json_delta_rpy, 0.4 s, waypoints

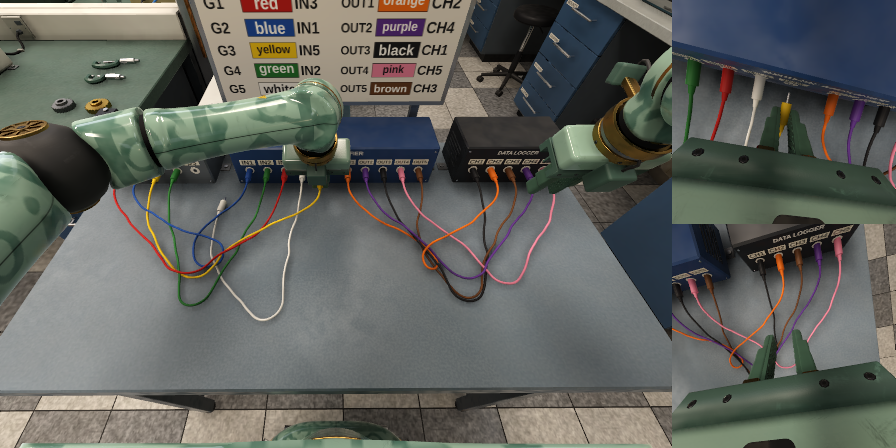R 465 -320 153, 35 0 -94, 1 -100 0, 23. L 574 33 52, 34 0 -94, 1 -100 0, 12. Base. Head 0 53. Camera 154 0 471, 60 0 -80, 0 -100 0

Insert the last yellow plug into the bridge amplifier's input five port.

{"right": {"position": {"x": -0.1, "y": 0.1, "z": 0.0}, "rotation": {"roll": 0.0, "pitch": 0.3, "yaw": -0.1}}, "left": {"position": {"x": 5.4, "y": -0.8, "z": -2.1}, "rotation": {"roll": -0.1, "pitch": -0.1, "yaw": 0.0}, "grip": 0.00}, "head": {"pan": 0.1, "tilt": 0.0}}
